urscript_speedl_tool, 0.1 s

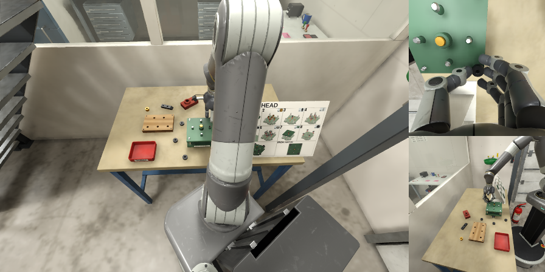R 45 672 598, 0 100 1, 1 -1 100, 22, tips 0 -21 175, 30 12 175, 0 24 178, -30 13 175. Base. Head -36 55. Camera 795, 0 82 57, 100 0 0

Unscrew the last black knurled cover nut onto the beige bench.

speedl(in_tool([-0.004, -0.001, 0.008, 0.08, 0.01, -2.08]), a=5)
rq_move(242)
set_thumb([0.000, -0.030, 0.010])
set_index([0.000, 0.014, 0.000])
set_middle([0.000, 0.000, 0.000])
set_ring([0.000, 0.014, 0.000])
set_base([0.000, 0.000, 0.00])
set_head([0.00, 0.00])
